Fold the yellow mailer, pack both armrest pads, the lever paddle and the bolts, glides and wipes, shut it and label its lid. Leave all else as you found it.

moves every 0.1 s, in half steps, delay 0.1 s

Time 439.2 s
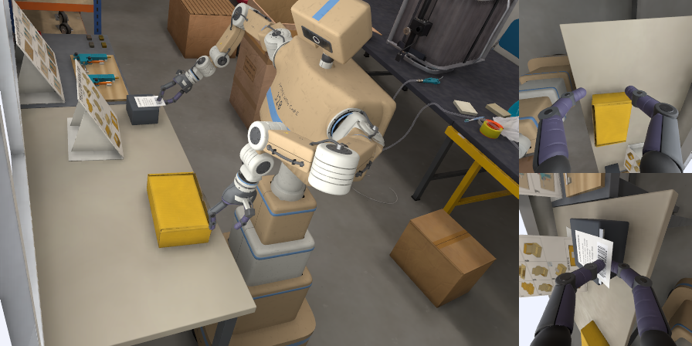C539 R451763667431566470560575528000t500491646i500508646e523666689 L525724464483598495408482464059t500538646i500462647e570637432

Rt500507497i500491496
Ri500490496
Rt500508497i500489495
Rt500509496i500488494
R504496499
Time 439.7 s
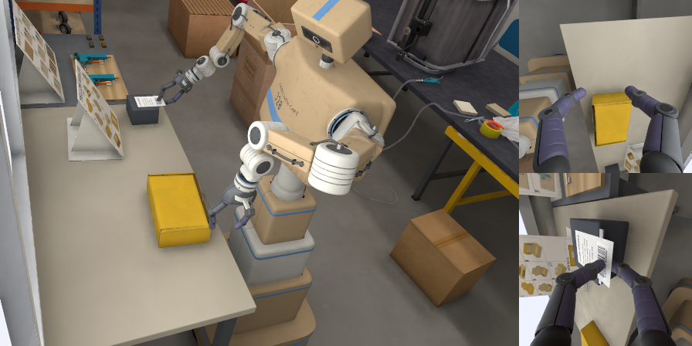C539 R451763667431566470560575528000t500492646i500507646e523666689 L525724464483598495408482464059t500538646i500462647e570637432

R504484499502500499500
R504470499
R504456499
R507444500502500499500
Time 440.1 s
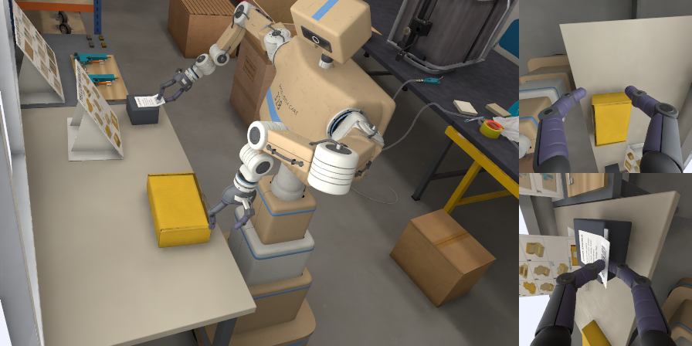C539 R451760667432567470561575528000t500492646i500505645e526664690 L524724464483598495408483464059t500538646i500462647e570637431

R504434499500500497500i500492497
R502426496500500497500e541464512 Le497500502
R501428484500500497500
R500436467500502497500
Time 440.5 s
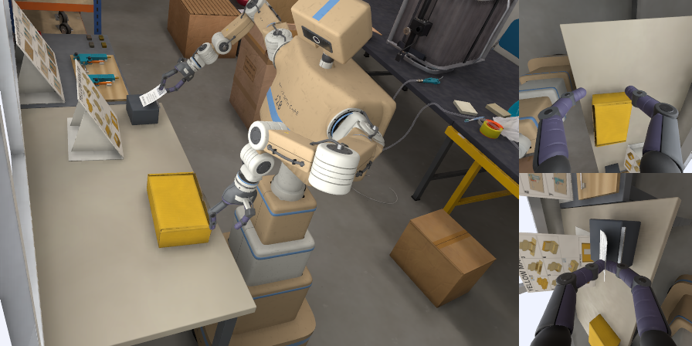C539 R452747667432568471562573528000t500493645i500505645e536657694 L525724464483598495408482464059t500538646i500462647e570637432

R500446443500502497500
R502458423
R503464410502500496500
R504468405
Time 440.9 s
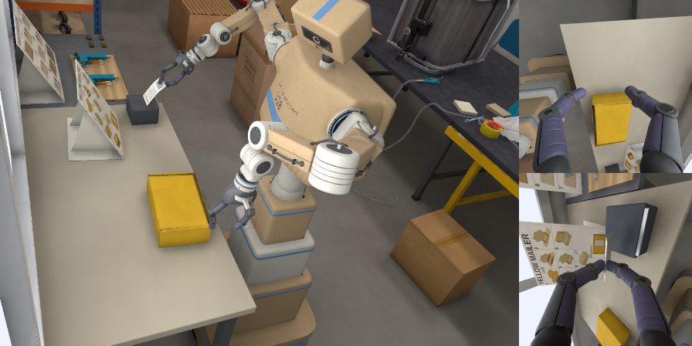C539 R451735655433569472563572528000t500493645i500506645e539653694 L525724464483598495408482464059t500538646i500462647e570637432

R504466402500502497500
R504464402502502496500
R502464399502500496500
R503468400502500496500
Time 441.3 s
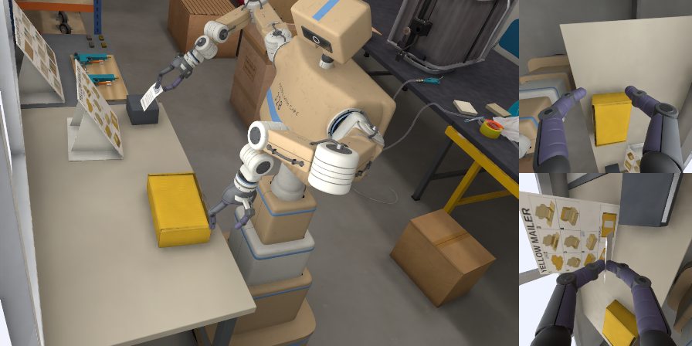C539 R452729634435572474566570528000t500493645i500506645e531656692 L525724464483598495408482464059t500538646i500462647e570637432

R504468402500502497500
R504466399500502497500
R504464402502502496500e387512412
R504464402504502495500e385490396
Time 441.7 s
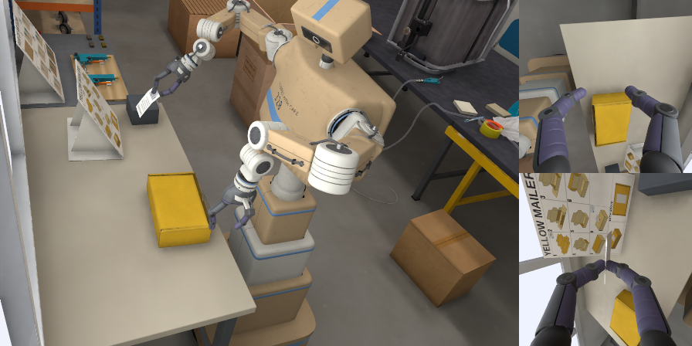C539 R452722613437573474567568528000t500493645i500506646e512662683 L525724464483598495408482464059t500538646i500462647e570637432

R504464402e400466383
R505466404502502496500e413444380
R505464404504502495500e436428378
R504466409e456424385
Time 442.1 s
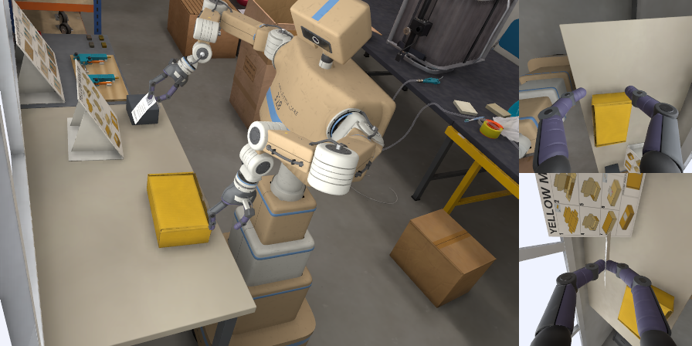C539 R452715592438575475569566528000t500493645i500506646e491656660 L525724464483598495408482464059t500538646i500462647e570637432

R504478445502502499500e480452430
hold
R504498502
hold
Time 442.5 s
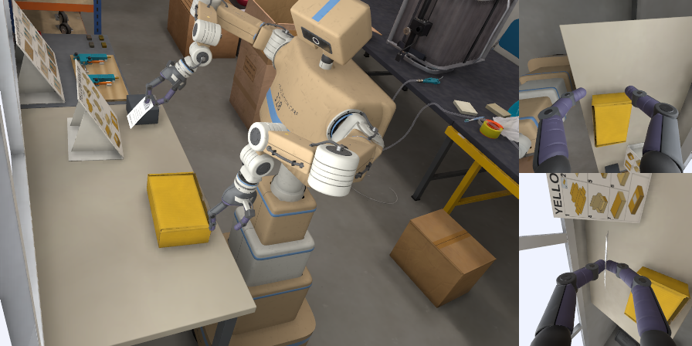C539 R452710579439576477570565528000t500493645i500506646e485645645 L525724464483598495408482464059t500538646i500462647e570637432

hold
hold
R502498499
R500498500
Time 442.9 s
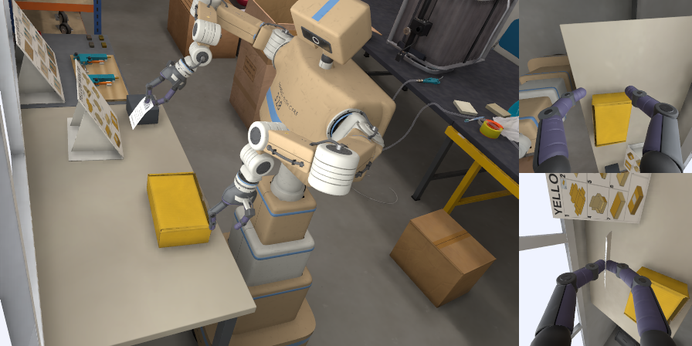C539 R452710579439576477571565528000t500493645i500506646e485645645 L525724464483598495408482464059t500538646i500462647e570637432

R501498502
hold
hold
B500501500
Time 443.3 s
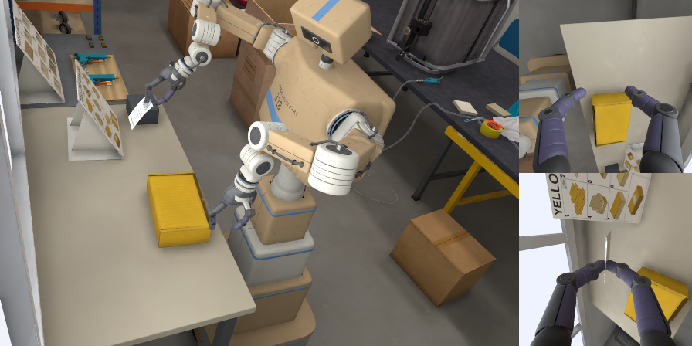C539 R451710579439576477571565528000t500493645i500506646e485646645 L525724464483598495408482464059t500538646i500462647e570637432

B497507501
B492517503
B487528506
B483538508
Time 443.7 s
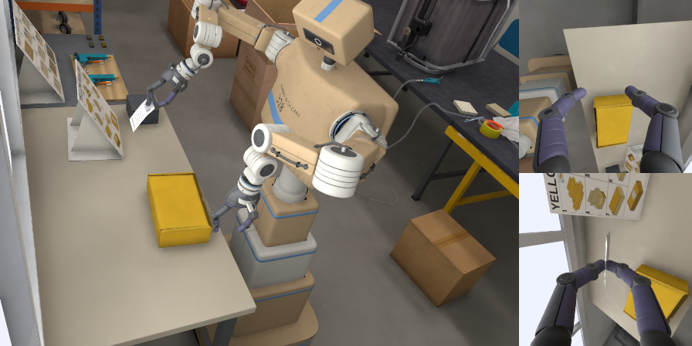C539 R454711575440576476571565528000t500493645i500506646e487646642 L529724460484598494408483464059t500538646i500462647e574637429

B480543509
B479544509
B480542509
B484536508
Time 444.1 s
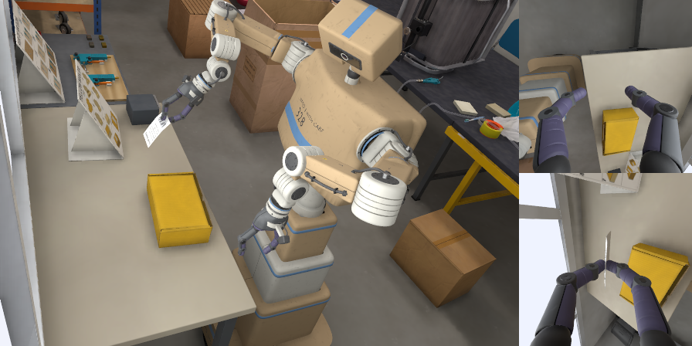C539 R470710556440576475569565531000t500493645i500506646e500646626 L547724444483598494410482461059t500538646i500462647e592637415

B488527506
B493516504
hold
hold
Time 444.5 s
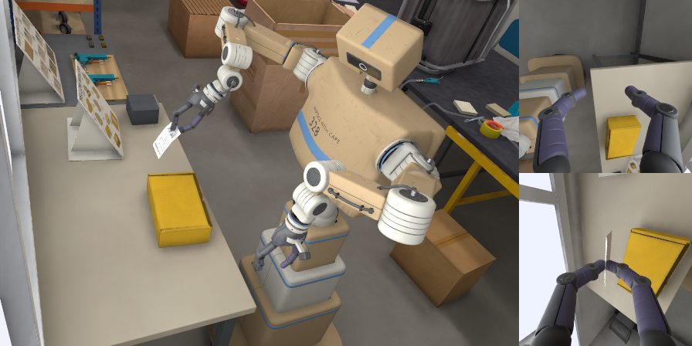C539 R478710547440576474569565532000t500493645i500506646e508646615 L557724435483598494410482460059t500538646i500462647e603637406

hold
hold
hold
R520524477498502504500e493492460 L503498500
